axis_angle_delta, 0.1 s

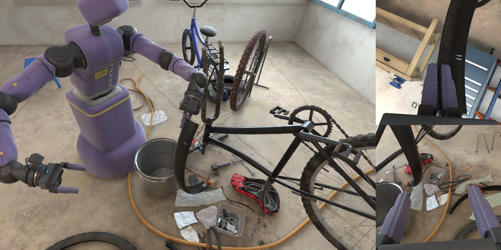R 473 -370 590, 72 64 -26, 67 -75 0, 68. L 608 -24 646, 22 -76 -61, 79 51 -34, 3. Camera 941 -456 1158, -43 59 -68, 79 61 3

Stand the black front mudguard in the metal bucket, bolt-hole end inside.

right position: 0.0 0.0 0.0
left position: 0.1 0.6 0.7; rotation: -0.16 -0.99 0.02 0.3; gripper: 0.0
